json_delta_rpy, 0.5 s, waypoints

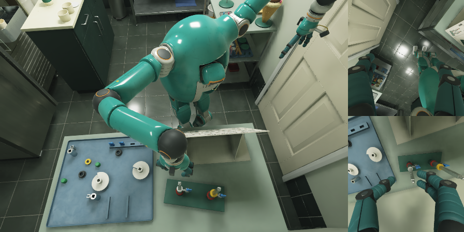R 438 -437 294, 0 0 -100, 69 72 0, 46, tips 0 -32 146, 12 31 147, -12 31 146. L 300 321 360, 0 0 -100, 0 -100 0, 126, tips 0 75 145, 12 -74 147, -12 -74 147. Base. Camera 584 -516 939, -44 26 -86, 55 83 -3

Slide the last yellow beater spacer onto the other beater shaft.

{"right": {"position": {"x": -142.3, "y": -126.4, "z": -53.0}, "rotation": {"roll": 0.1, "pitch": 0.4, "yaw": -7.2}, "grip": 0.37, "thumb": {"thumb_x": 0.0, "thumb_y": -0.5, "thumb_z": -0.1}, "index": {"index_x": 0.0, "index_y": -0.1, "index_z": 0.0}, "middle": {"middle_x": 0.0, "middle_y": 0.1, "middle_z": -0.1}}, "left": {"rotation": {"roll": 0.1, "pitch": 0.0, "yaw": 0.0}}, "base": {"forward": -0.1, "left": -0.1, "turn_left": 0.0}}
